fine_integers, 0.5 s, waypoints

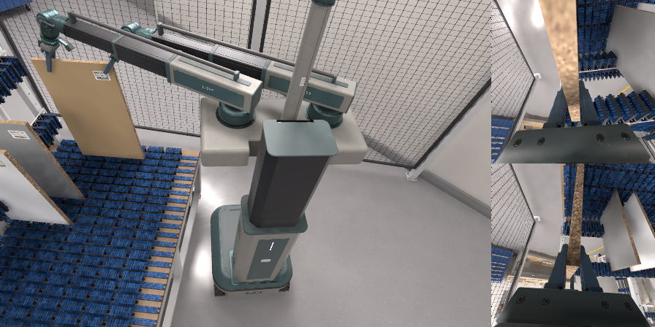R 410 702 1173, 8 58 -81, -98 20 5, 19. L 461 955 1139, 1 31 -95, -98 19 5, 19. Camera -801 306 2076, 60 -14 -79, -10 -99 10
41019,70228,117268,-16523,20450,5819,1936,46062,95452,113881,-18388,22593,3490,1922

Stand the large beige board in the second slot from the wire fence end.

41708,69978,117188,-16439,20324,5259,41,46438,95274,113918,-18355,22366,2933,14
